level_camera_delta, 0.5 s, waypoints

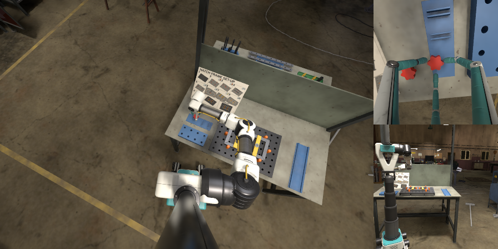R 76 1172 535, 0 100 0, -88 0 -47, 50, tips 0 -32 199, 27 16 199, -27 15 199. Base. Camera 2042, 0 93 36, 100 0 0

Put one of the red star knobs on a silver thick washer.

R501519501501499500501t500499501i501500500m499500500 B500499500
